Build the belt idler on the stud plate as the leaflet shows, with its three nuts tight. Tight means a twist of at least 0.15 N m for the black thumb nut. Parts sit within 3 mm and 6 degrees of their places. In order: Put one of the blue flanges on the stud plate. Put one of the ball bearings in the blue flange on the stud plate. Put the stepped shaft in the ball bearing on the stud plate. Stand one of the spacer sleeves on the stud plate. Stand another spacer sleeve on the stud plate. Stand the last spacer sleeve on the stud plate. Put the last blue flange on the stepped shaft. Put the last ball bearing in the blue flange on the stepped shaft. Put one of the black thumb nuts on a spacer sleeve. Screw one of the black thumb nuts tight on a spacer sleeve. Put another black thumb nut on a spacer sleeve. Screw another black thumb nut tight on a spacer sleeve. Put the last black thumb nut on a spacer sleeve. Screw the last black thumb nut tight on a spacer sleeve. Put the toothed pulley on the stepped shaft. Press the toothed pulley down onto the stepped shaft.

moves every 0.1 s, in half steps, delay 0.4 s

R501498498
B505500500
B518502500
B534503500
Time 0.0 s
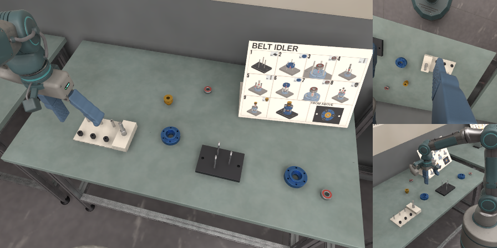C556 R419645353500600500404500528090e431549263

R502500505 B547504500
B554504501
B554505501
B546504500
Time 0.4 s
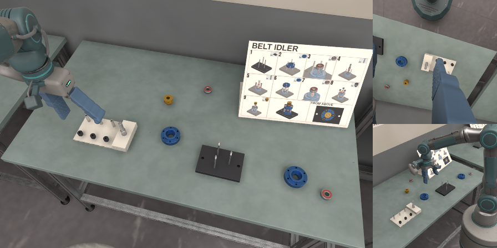C556 R419644356500600501404500528090e431549266

B531503500
B514501500
hold
hold
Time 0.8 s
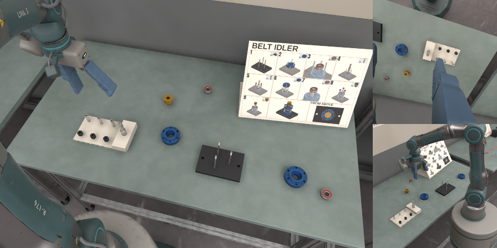C556 R424645378500600500404500528090e435549286

hold
hold
hold
hold
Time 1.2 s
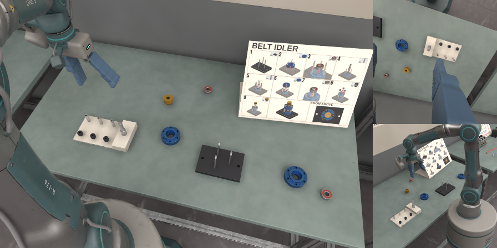C556 R424644382500600501404500528090e437549293

R504500497
R519514503
R538534510501502503500
R557568515500504504500
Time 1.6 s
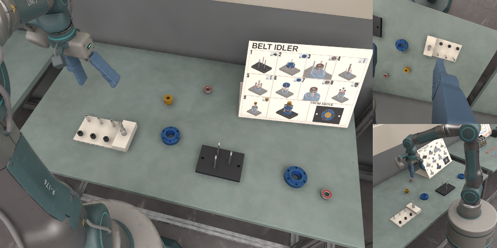C556 R424644383500600500404500528090e436549294

R568598516502506505500
R570616517503506504500
R568618516503504504500
R566618515504504502500
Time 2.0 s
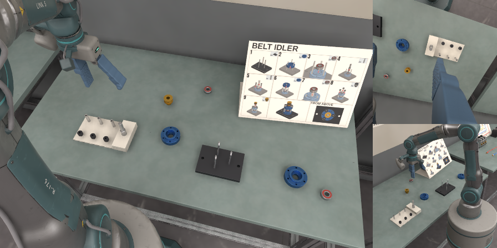C556 R429649385499600501404498528090e437549296

R565618517504504502500
R564620516504504502500
R564620516503504504500
R564622516503506504500
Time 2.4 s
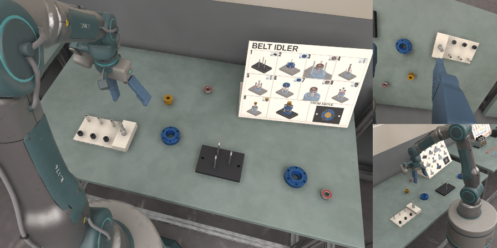C556 R443673389495600501405495531090e440552309

R559618516
R549608513
R539592511503500499500
R524570505
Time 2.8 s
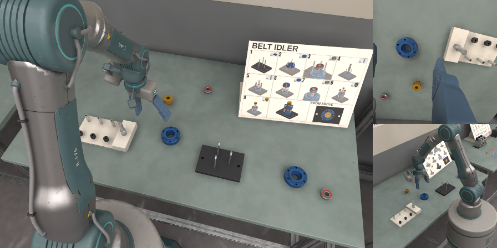C556 R456697393492600502406492534090e447560327

R513546502
R503522499
hold
hold
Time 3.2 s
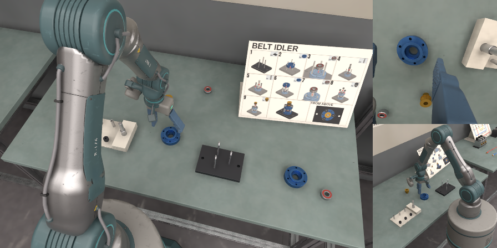C556 R466719396491600502407491536090e456572344

hold
hold
hold
R498496499
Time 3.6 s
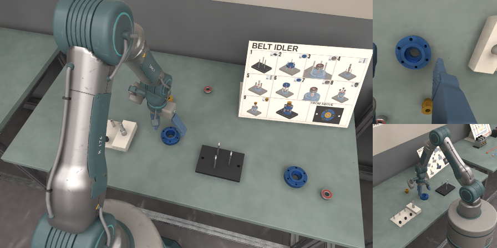C556 R466723396492600503407491535090e458577348

hold
R499496497
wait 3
R500518500500502500500
R501538503
R504550502500502500500
R503546499
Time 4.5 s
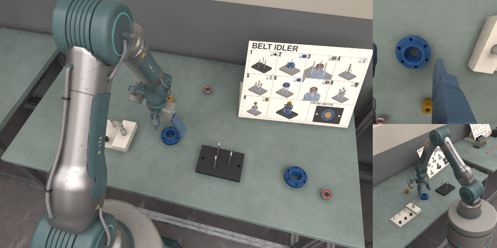C556 R466723396492600503407491535090e458576348

R504536496
R504524496
hold
hold
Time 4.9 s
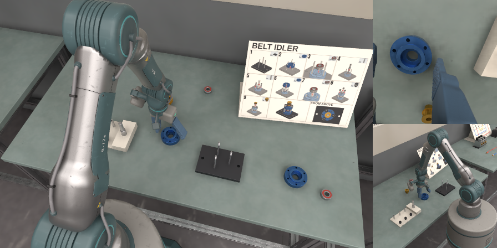C556 R467731397492600503407491537090e460581352

hold
hold
hold
R499498497500500500472
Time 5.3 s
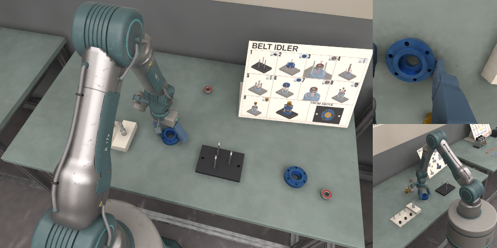C556 R468735396492600503407491537090e461585355

hold
hold
R500498500
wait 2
R504486496502504501500
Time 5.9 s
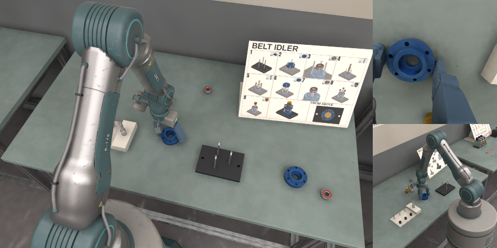C556 R468735396492600503407491537076e461585355

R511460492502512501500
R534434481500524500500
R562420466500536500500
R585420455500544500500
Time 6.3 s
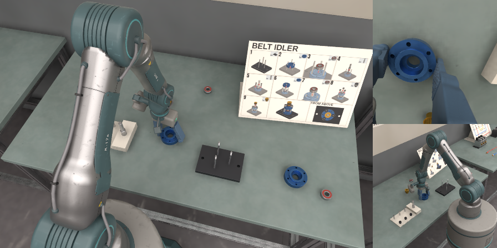C556 R468735396492600503407492537076e461585355

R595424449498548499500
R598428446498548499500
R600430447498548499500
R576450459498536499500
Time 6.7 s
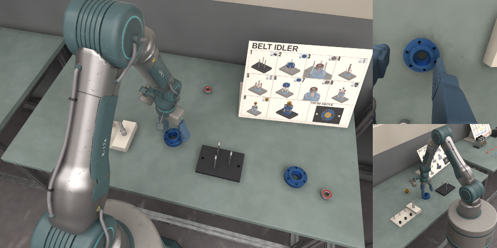C556 R476722392492600506416490554076e463577346

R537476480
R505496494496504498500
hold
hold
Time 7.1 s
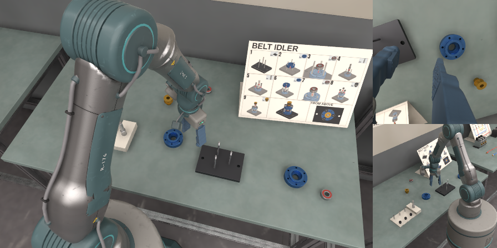C556 R496708382494599508439490578062e470567331

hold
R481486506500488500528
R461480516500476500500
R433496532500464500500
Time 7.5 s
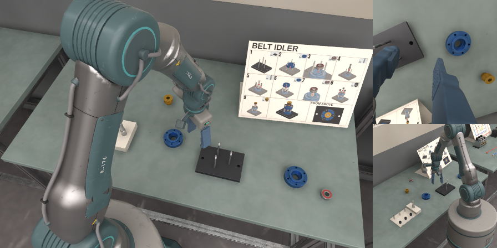C556 R499707380495600507442491581062e471566328

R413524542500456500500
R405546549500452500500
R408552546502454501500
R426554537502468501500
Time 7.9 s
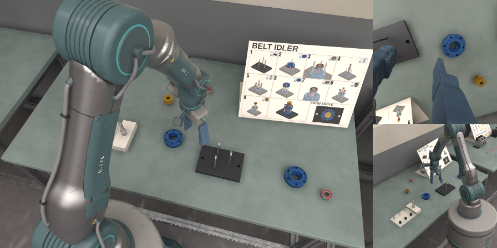C556 R494705383494600506434492574076e468565328

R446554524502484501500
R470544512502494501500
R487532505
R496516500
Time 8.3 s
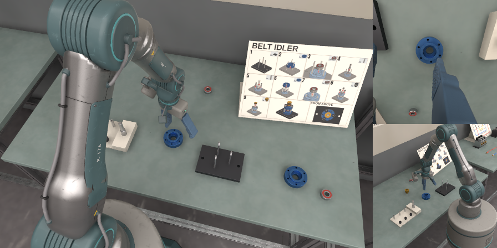C556 R476714392493600504414492550090e462570338

hold
hold
hold
R501518498500502500500
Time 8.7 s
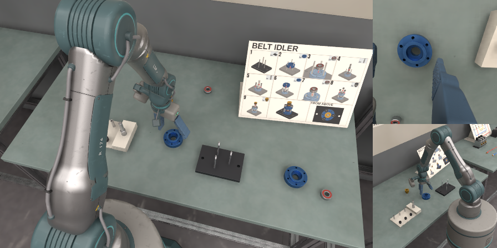C556 R470723395493600504411492546090e460575346

R501538498499506502500
R501550498
R501546498502502501500
R503534495
R503522495
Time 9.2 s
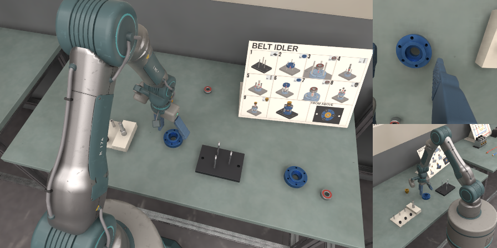C556 R470724395493600504412492546090e460577347

R504510497
hold
hold
R499496497
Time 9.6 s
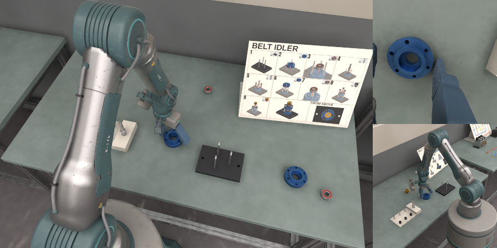C556 R471734395492600504413491548090e463583353

hold
hold
R498498499500500500472
hold
hold
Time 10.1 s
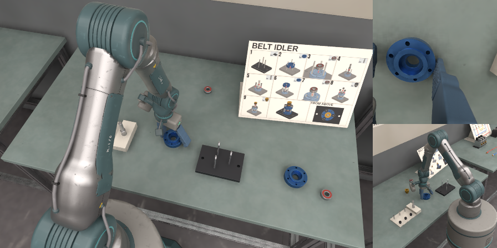C556 R471735394492600504413491548090e464584354

hold
R499498497
hold
R502494496
R507474495500506500500
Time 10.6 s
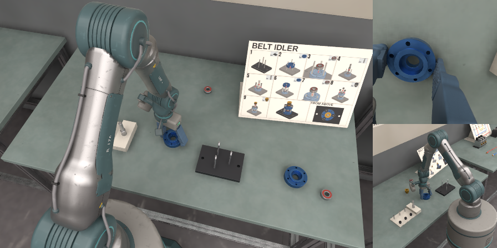C556 R471735394492600504413491548076e464584354

R519448489500514500500
R543426477500526500500
R567416464500534500500
R585418455498540499500
R591422451499540497500
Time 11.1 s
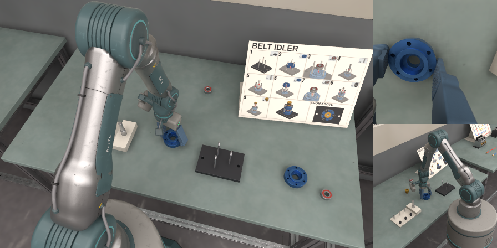C556 R472734394492600504413491549075e464583353

R594428450497540496500
R596430449496540498500
R598436450496540498500
R598444450499538497500
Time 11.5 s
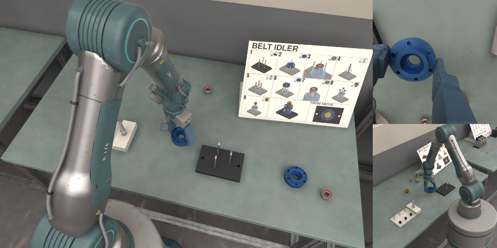C556 R484719388493600507426490567075e467572340

R587470454499528497500
R573496460498514499500
R543518477498504499500
R519522489
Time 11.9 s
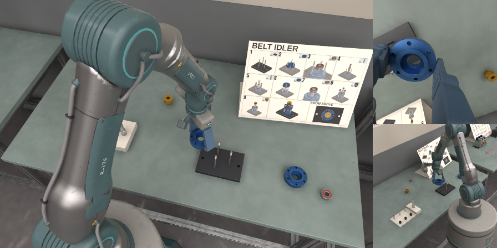C556 R503705378495600507448491585075e472565326

R502516496
hold
hold
hold
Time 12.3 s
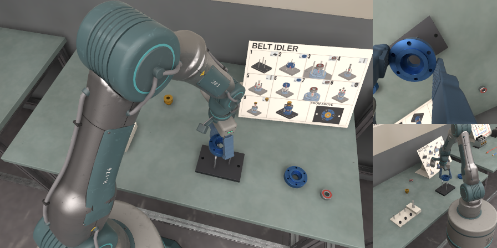C556 R518703371496600508459491591075e478566321

hold
hold
R496496500
hold
hold
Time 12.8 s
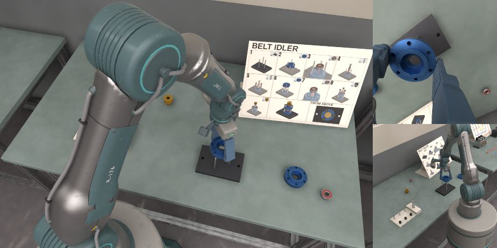C556 R519705370497600508459492591075e479567322

hold
R497498496498500499500
R499500497
R500504500496500498500
R502506501496500498500
R503506499496500498500
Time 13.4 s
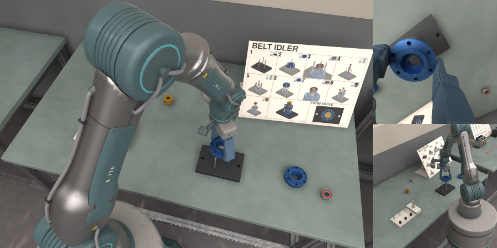C556 R519705371497600508459492591075e479567322

R503504499496500498500
R501504498
R498506499
R498508499
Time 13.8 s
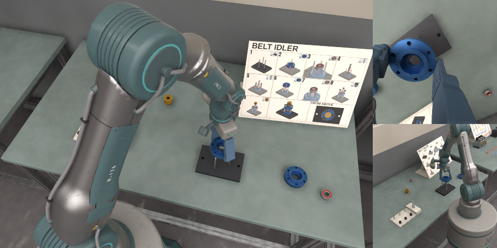C556 R519707371497600506459494591075e480568324

R498506499
R498506499
hold
hold
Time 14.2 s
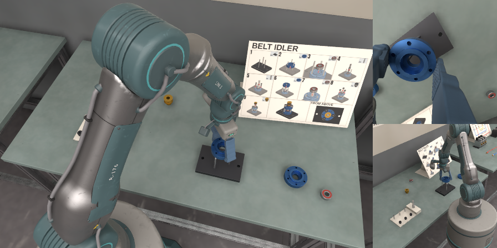C556 R520709371498600504459495591075e481569325

hold
R496516498
R496538498
R498558499
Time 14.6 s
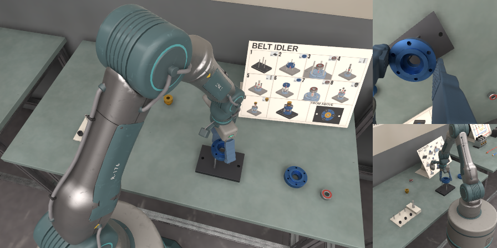C556 R520710371498600504459495591075e482570326

R498560499
R498560499
R496556498
R497544496
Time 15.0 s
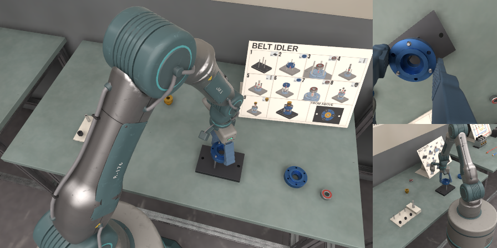C556 R520716371498600504459495591075e483572328

R497528496
R498510499
hold
R498496499
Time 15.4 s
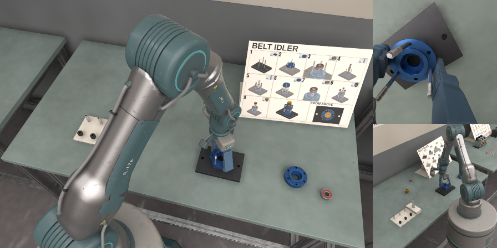C556 R520729371497600504459495591075e489580334

hold
hold
R496498498500500500515
hold
hold
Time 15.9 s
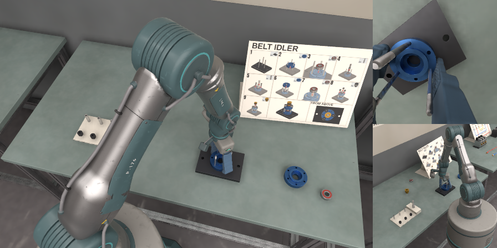C556 R520731371498600504459495591075e491582336

R498498499
hold
hold
hold
R497496501
